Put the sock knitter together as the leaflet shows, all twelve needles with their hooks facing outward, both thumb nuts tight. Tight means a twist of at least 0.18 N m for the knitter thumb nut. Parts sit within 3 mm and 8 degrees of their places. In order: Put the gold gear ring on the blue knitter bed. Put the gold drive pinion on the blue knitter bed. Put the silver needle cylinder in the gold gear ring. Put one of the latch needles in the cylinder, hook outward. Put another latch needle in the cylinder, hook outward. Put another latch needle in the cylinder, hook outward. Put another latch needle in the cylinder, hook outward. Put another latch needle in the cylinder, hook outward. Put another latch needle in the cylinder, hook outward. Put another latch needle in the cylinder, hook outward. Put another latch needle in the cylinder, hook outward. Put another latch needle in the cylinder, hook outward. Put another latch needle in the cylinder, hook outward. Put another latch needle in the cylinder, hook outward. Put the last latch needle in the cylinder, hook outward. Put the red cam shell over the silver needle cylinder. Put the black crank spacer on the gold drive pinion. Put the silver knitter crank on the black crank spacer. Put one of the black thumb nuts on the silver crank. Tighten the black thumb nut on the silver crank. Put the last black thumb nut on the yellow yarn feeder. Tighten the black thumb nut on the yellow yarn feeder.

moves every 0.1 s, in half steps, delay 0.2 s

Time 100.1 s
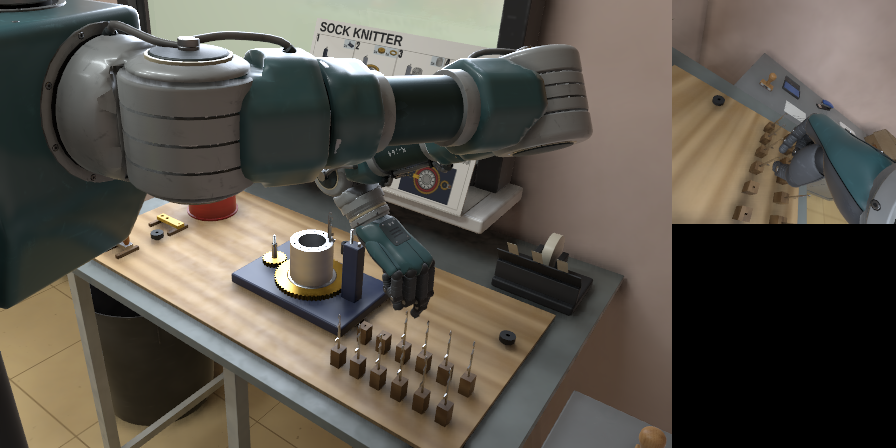C529 R529633426507599493571490430005t515532624i515562625m506543574r490540566l478539560e548544393

hold
hold
R498498499t500503500i500497500
R498496499t500505500i500495500
Rt500505500
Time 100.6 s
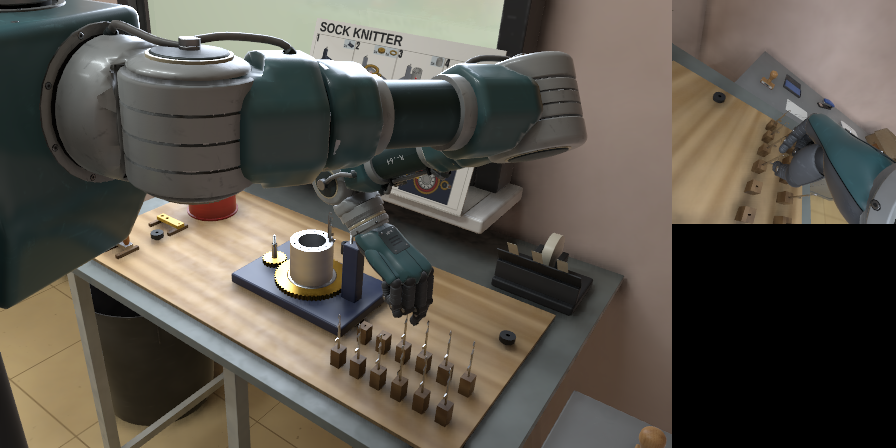C529 R529635427507599493571490430005t515532624i515562625m506543574r490540566l478539560e547546394

Rt500505500i501495500
Rt500505500i501495500
R498500499t500505500i501495500
Rt500502500
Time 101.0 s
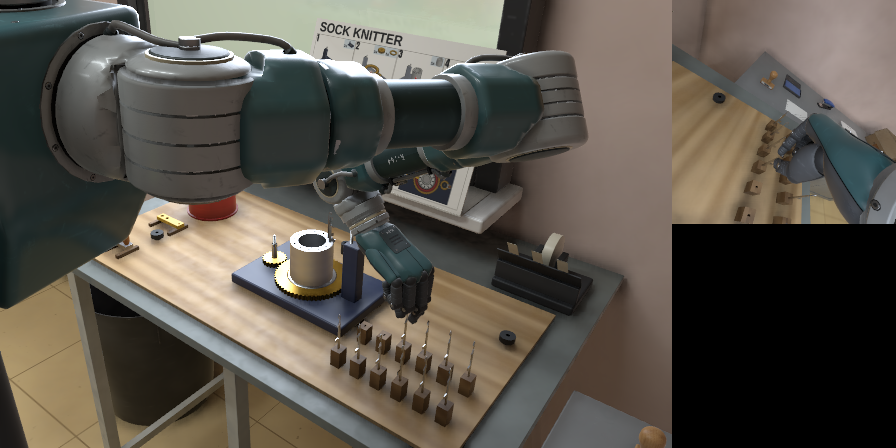C529 R529635427507599493571490430000t515537625i516557626m506543574r490540566l478539560e548546393

Rt501505498i501494498m500500499r500500499l501500499
Rt501510496i501489496m500500497r500500497l501500497
Rt502513495i502487495
R496494500i502488495m500500497r500500497
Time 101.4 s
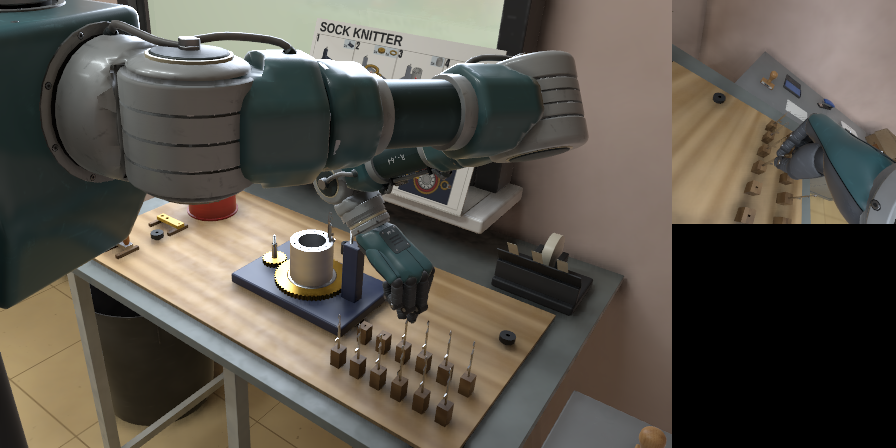C529 R529635427507599493571490430000t515540625i517554626m506543574r490540566l478539559e548546393

R496474500i502487495m500500497r500500497l501501497
R496450500t501513496m500500497
R497430501500498500500m500500497r500500497
R494420506500494500500t502513495m500500497r500500497l500500498
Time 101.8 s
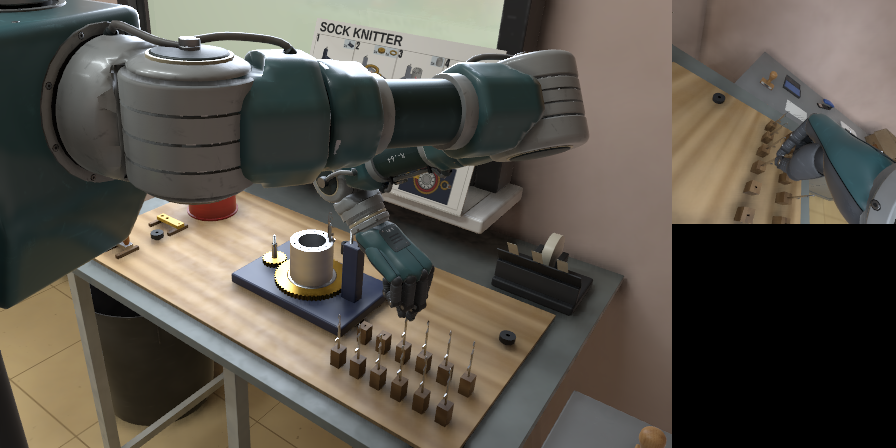C529 R529633427507599493571490430000t515541624i516552625m506543570r490540562l479539556e548545393

R480416523500474500500e496436507
R465418544500452500500m500500497r500501497l500500498e482424529
R452426560498436499500e471432541
R449436565499430497500e473448535
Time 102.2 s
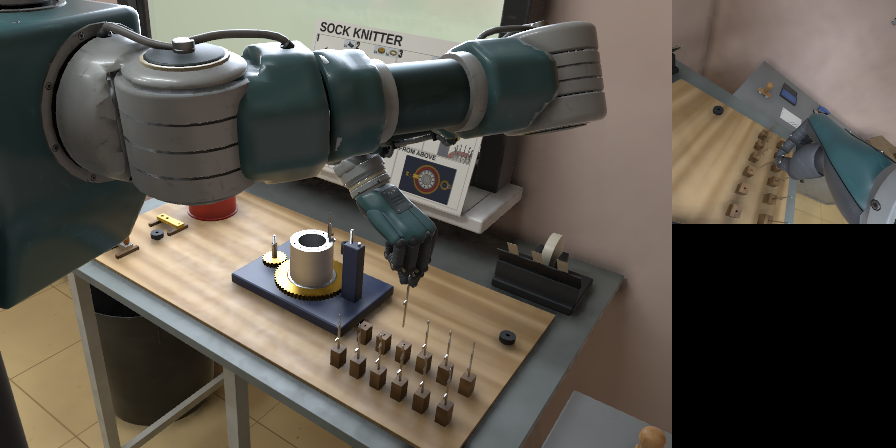C529 R528618428507600494576490436000t515542624i516553626m506543566r490540559l479540553e549536391

R449442565499428497500t502512496m500501498r500501499l500501499e474454529
R449442565498426499500
R448444566500426500500
R448448566501426498500m500501499r499501499l500501499
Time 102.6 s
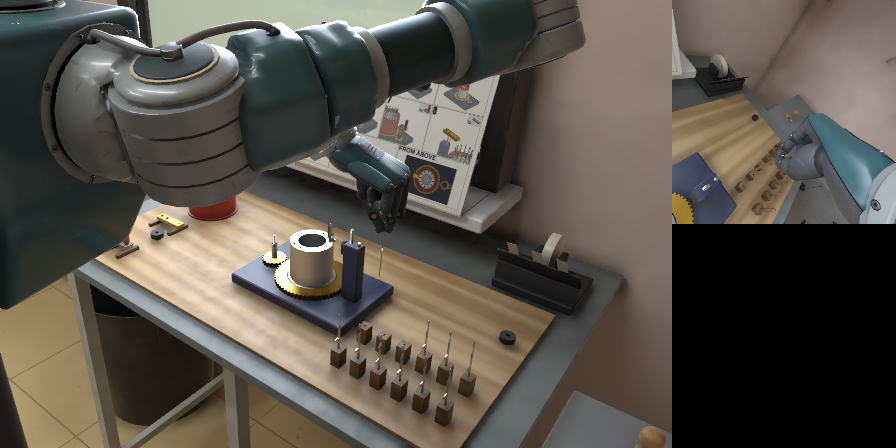C529 R519604442510599497597489478000t515542624i516553626m506544564r490541557l479540552e543524399

R448454566501426498500
R448464566501426498500
R451484566500430500500e502500497
R457504560502436501500e503512499
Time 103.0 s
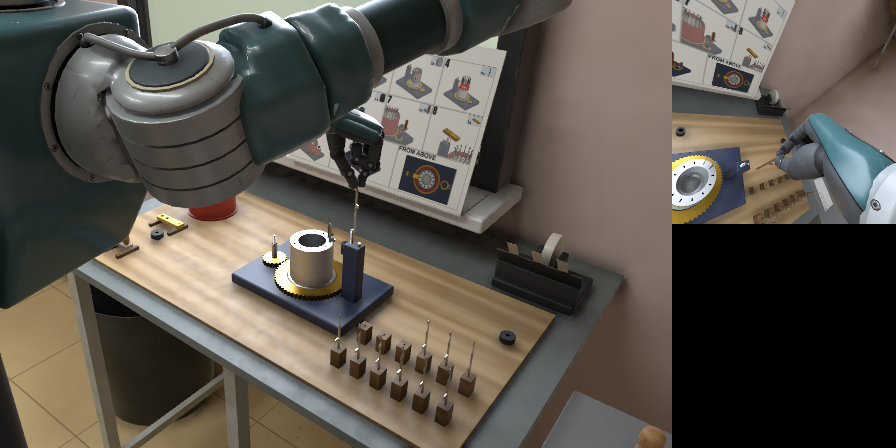C529 R509593456511599503595488530000t515541624i516553626m506545563r490542556l478542551e539515401

R470524540502458501500e505520503
R485536516502480501500
R493542503502494501500
R498540499
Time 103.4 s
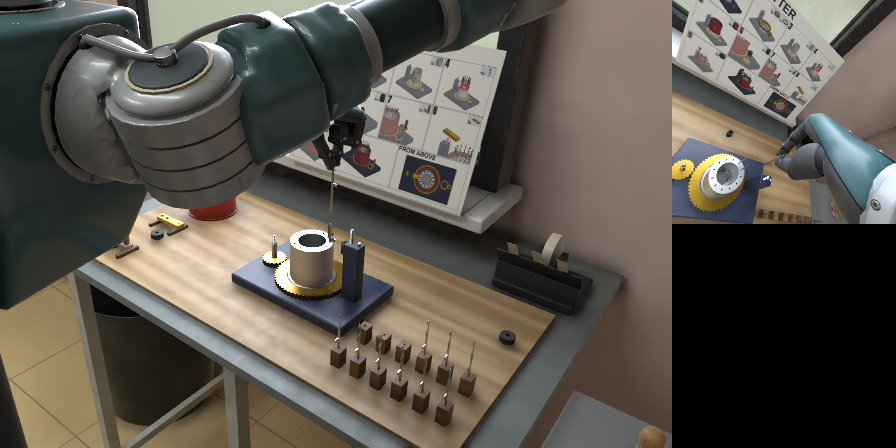C529 R501593468510599507573488567000t515541624i516553626m506545563r490542556l478542551e539516402

R498538499
R497536498
R497536498
R497534498
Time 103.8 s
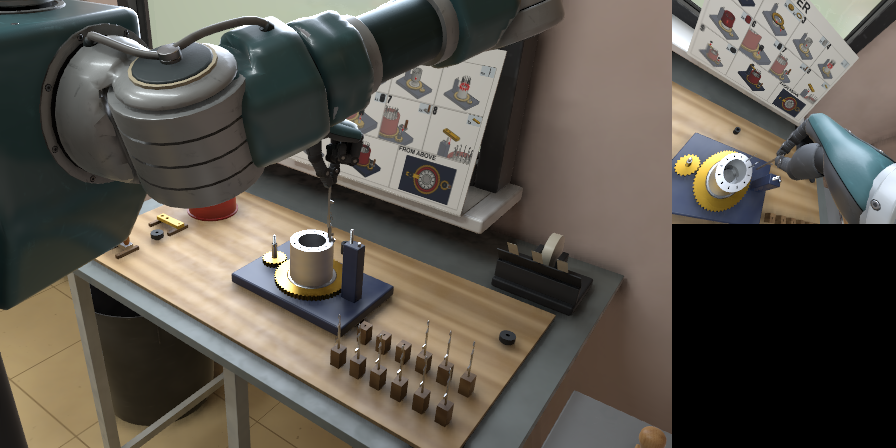C529 R500601468509599508571488569000t515541624i516553626m506545563r490542556l478542551e539521404

R497520498
R497506498
hold
hold
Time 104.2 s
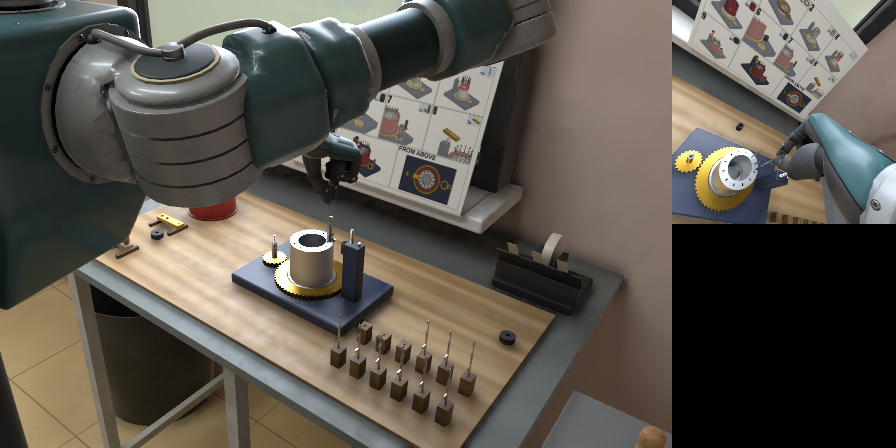C529 R500608468509599508572488569000t515541624i516553626m506545563r490542556l478542551e539525406

R497500498
R496504495
R495506492
hold
R495504497501500498500
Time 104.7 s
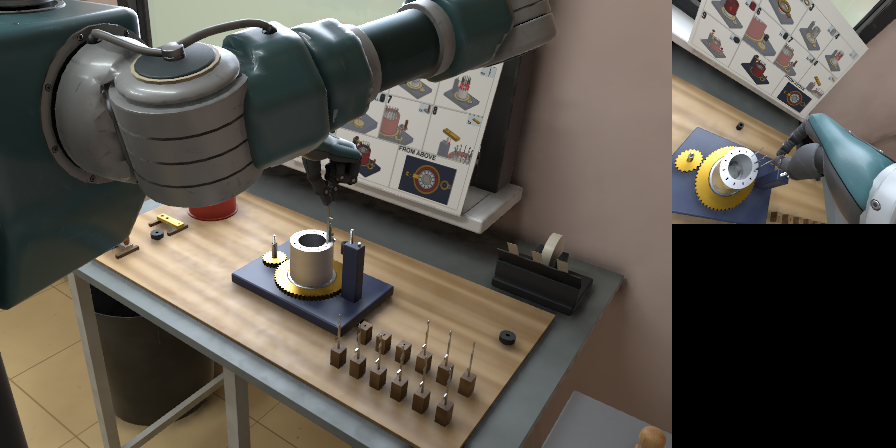C529 R500608468509599508571488569000t515541624i516553626m506545563r490542556l478542551e539525406

R497504498
R497504498
R498502499
R498504499
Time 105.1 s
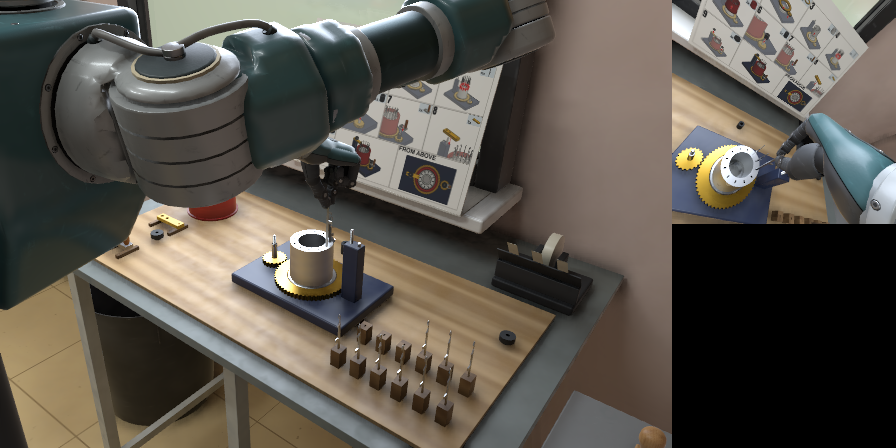C529 R500609467509599508571487569000t515541624i516553626m506545563r490542556l478542551e539526406

R497504501
R496504500
R497504498
R497506498
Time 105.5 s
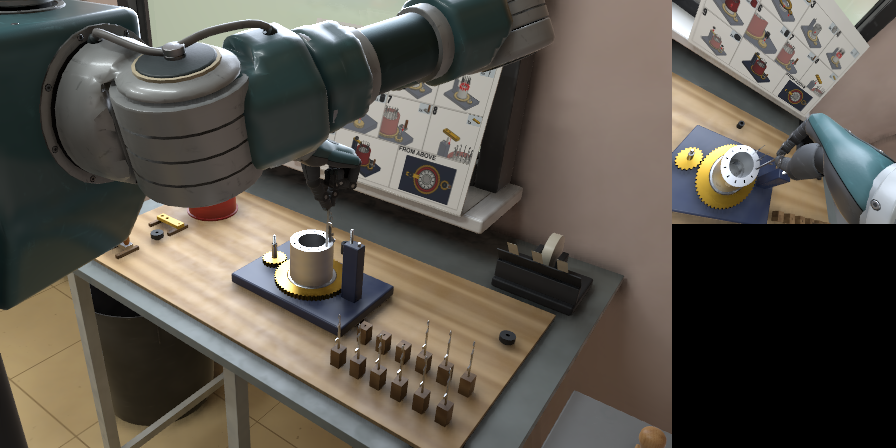C529 R500610467509599508571487569000t515541624i516553626m506545563r490542556l478542551e539526406

R498508499
R497510501
R497512498
R497512498
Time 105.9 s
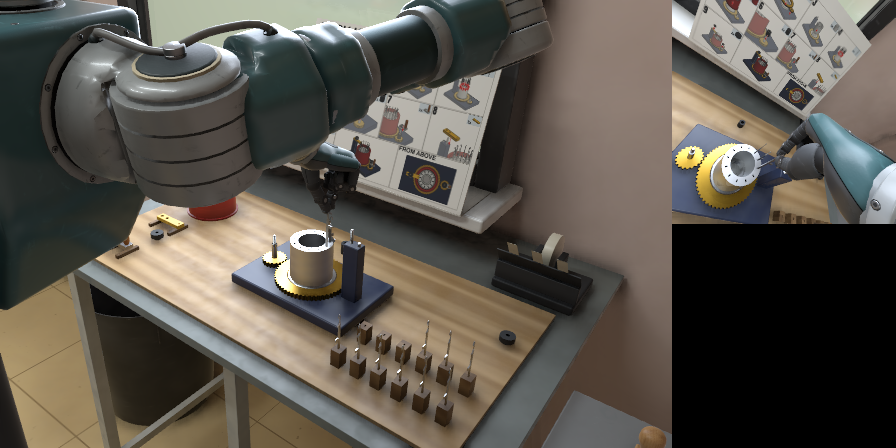C529 R500612467509599508571487569000t515541624i516553626m506545563r490542556l478542551e539527407

R498510499
R497510501
R497510501
R497512498
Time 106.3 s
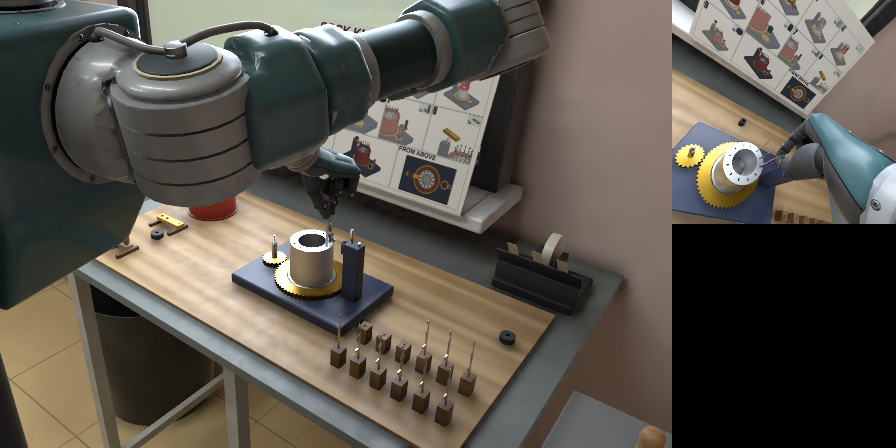C529 R500614467509599508571487569000t515541624i516553626m506545563r490542556l478542551e538529407

R497512498
R497510498
Rt503512496r500501500
hold
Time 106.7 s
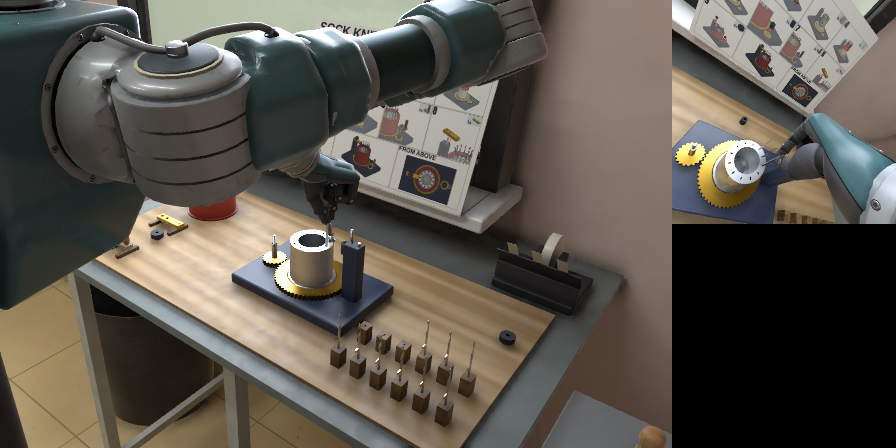C529 R500617467509599508571487569000t515541624i516553626m506545563r490542556l478542551e538531408

hold
Rt502508497i502492497
R497496501t500502499i500498499
R497494501t500499500i500501500
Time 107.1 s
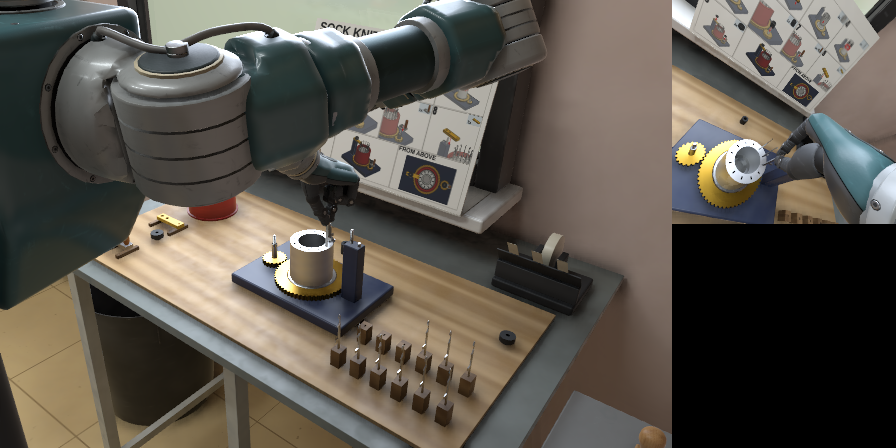C529 R500617467509599508571487569000t515541624i516552626m506545563r490543556l478542551e538531408

R497494501t500499500i500501500
R497494498t500498500i500502500
R497494498t500498500i499502500
Rt500493500i499507500m500500502r500499502l500499501
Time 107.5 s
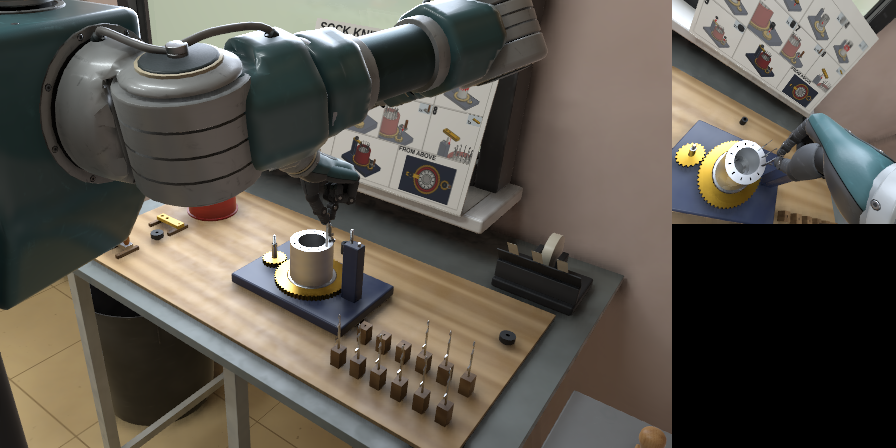C529 R500617467509599508571487569000t515539624i517554626m506545563r490543556l478542551e538531408

R497498501t500494500i499506500m500497504r500498506l501498505
Rm500499505r500499504l500499504
Rm500497505r500497504l501498504
R497494498i500501500m500500506r500498504l500499504
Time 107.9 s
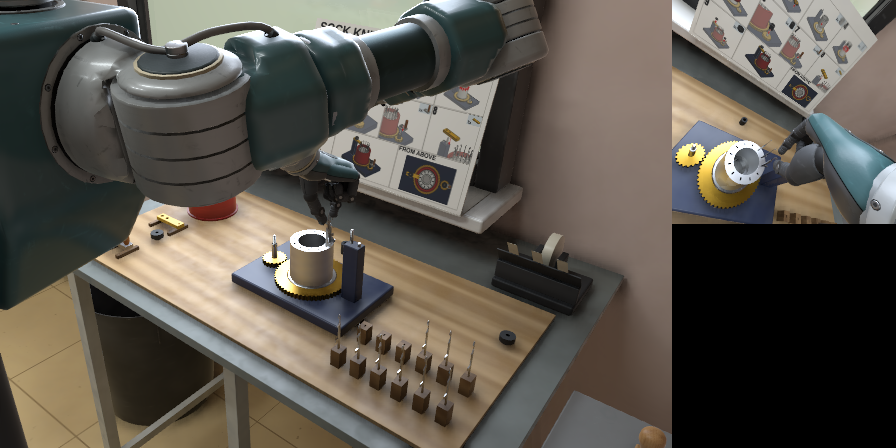C529 R500616467509599508571487569003t515533624i516560626m506544565r490541560l478540553e538530408

R500476493500506500500m500500505l501499504
R508458484500514500500
R529470462500536500500m500500502r500501502
R548496436499560502500m500501502l500500501e514504483
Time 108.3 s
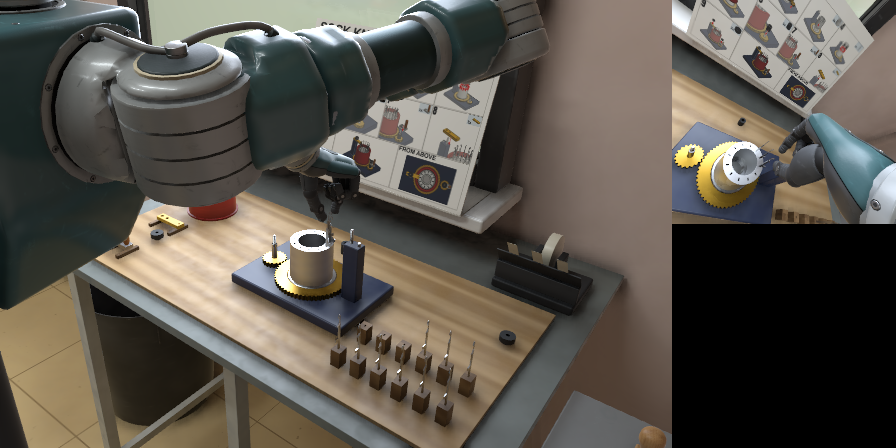C529 R500613467510599508573487567004t515533624i516561626m506543572r490539564l479539558e538529407

R558518423499574502500
R561528423500578500500
R561534423500578500500
R562534421499578502500
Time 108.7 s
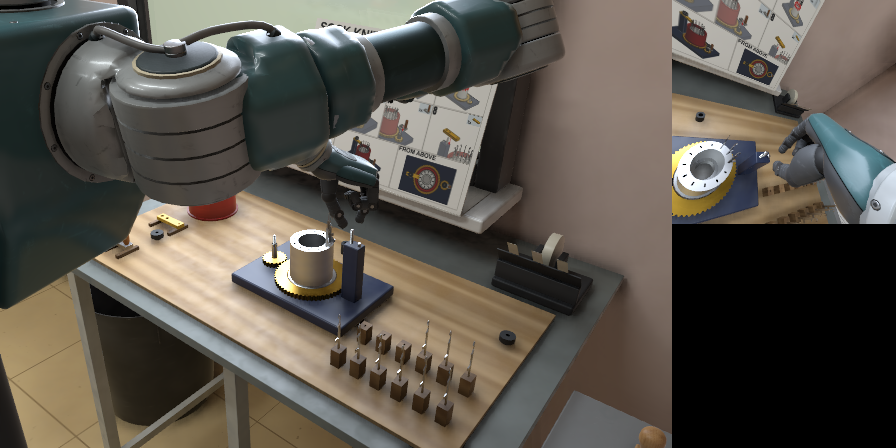C529 R510613454511599504594489532005t515533624i516561626m507544574r490540566l479539559e541529403

R562532421499578502500
R562532421497576501500
R561530423498576499500
R558532423500574500500
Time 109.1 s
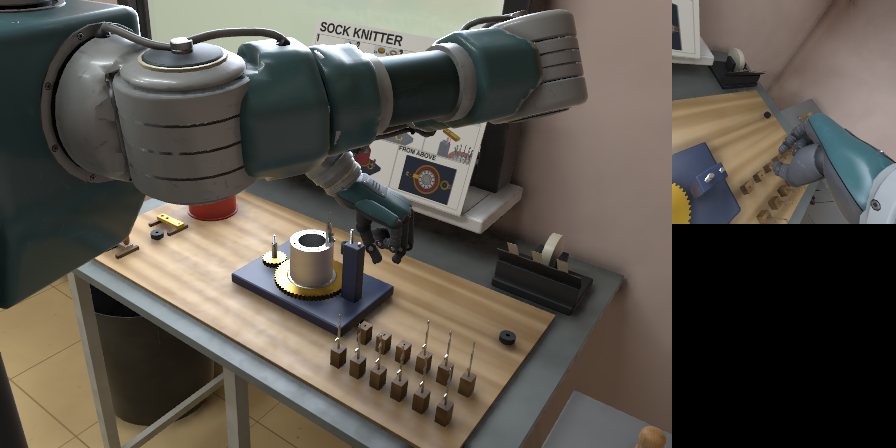C529 R523619438510599498597490478005t515533624i516561626m507544574r490540566l479539559e546537396

R548542436500562500500
R536552452500546500500
R519552474500526500500
R504544490
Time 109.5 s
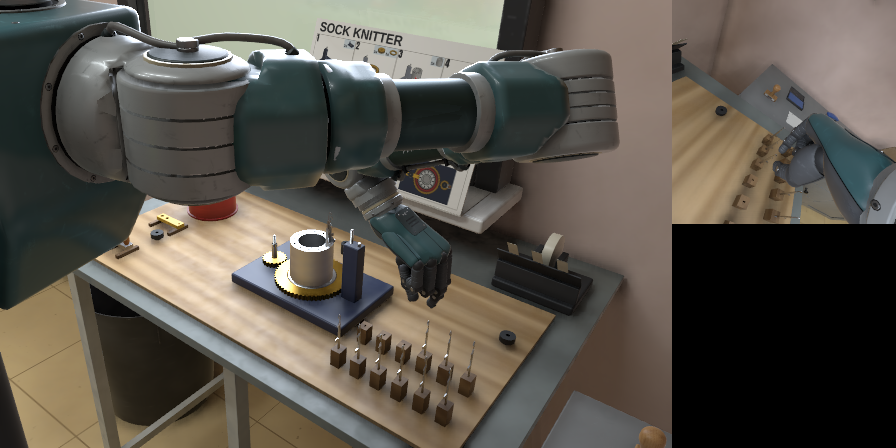C529 R535627423507600494576490436005t515533624i516561626m507544574r490540566l479539559e551543385

R497526498
hold
hold
hold
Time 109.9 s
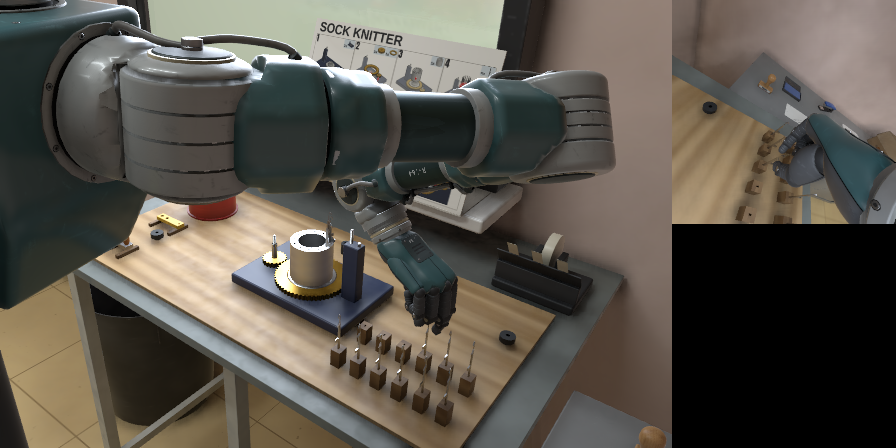C529 R536635421507600493571490430005t515533624i516561626m507544574r490540566l479539559e551548384

hold
Rt500503500i500497500
R497496498t500505500i500495500
Ri500494500
R498498499t501505500i501494500
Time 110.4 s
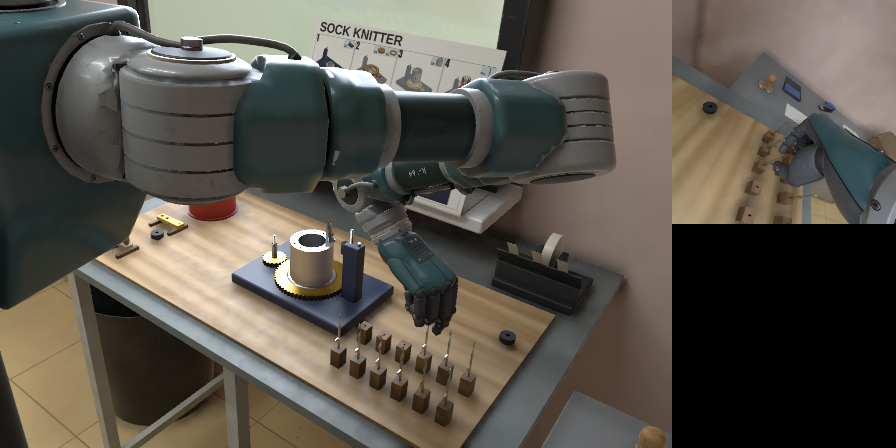C529 R537635421507600493571490430004t515533624i516561626m507544574r490540566l479539559e551548384

Rt500504500i501494500
Rt500504500i501495499
R496500500t500505500
Rt501505498i501494498
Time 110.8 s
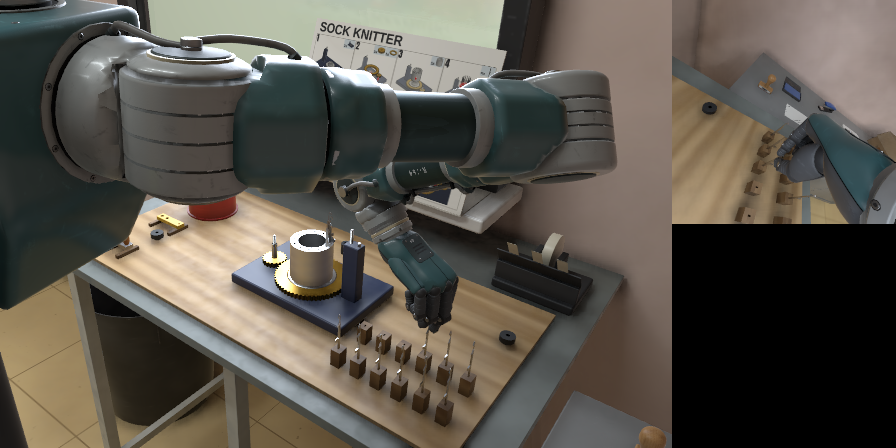C529 R537635421507600493571490430000t515539624i516554626m507544574r490540566l479539559e551548384

Rt501509496i501490496m500500497r500500498l500501498
Rt501512495i502486495r500500497l501500497
R498496499m500500497l501501497e500490504
R498476499m500500497r500500497l501501497e503484495
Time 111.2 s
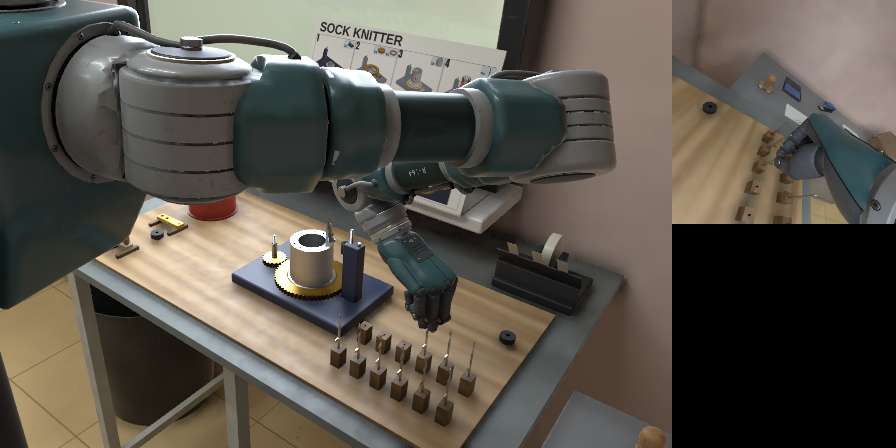C529 R536635421507600493571490430000t515540624i516552626m507544574r490540565l478539559e551548384

R497450501t502512495m500500497r500500497e507476485
R494428501500498500500m500500497l500500498e507464485
R488418507498494499500m500500497r500500497l500500498e505458492
R467418529498480499500
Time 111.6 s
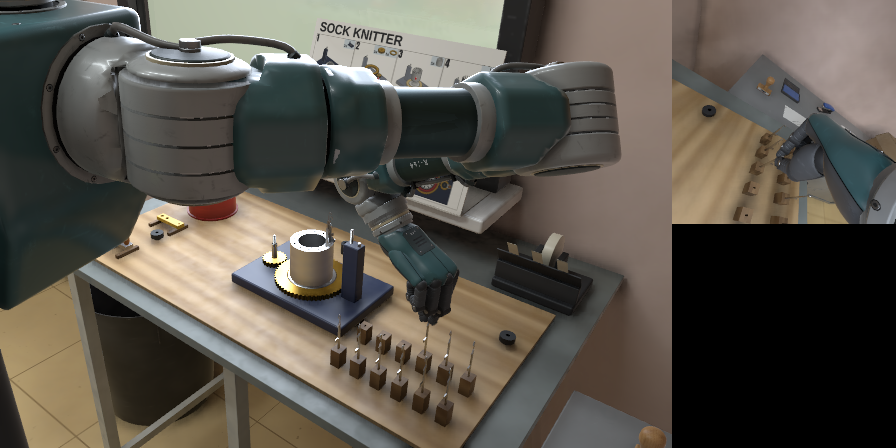C529 R537630421507600493571491430000t515540624i517551625m507544569r490540561l479540555e552545383

R446422555498462499500t502512496m500500497r500501497l500501498e476434556
R426434579498448499500e457418586
R419438590498442499500m500500497l500501498e448428588
R414444590498440499500e445442579
